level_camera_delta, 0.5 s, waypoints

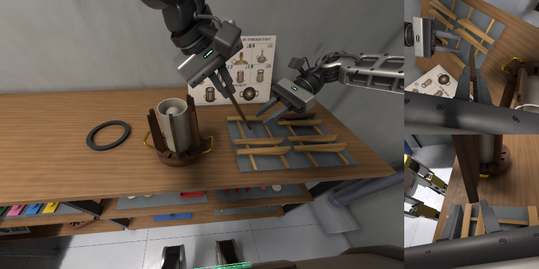R 189 278 325, -75 61 -26, -33 0 94, 31. L 58 164 285, 52 83 18, -79 55 -25, 7. Base. Head -5 48. Camera 425, 0 74 67, 100 0 0

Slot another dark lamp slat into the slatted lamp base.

R539495528529440505500 L493477542484520563493 B500500500
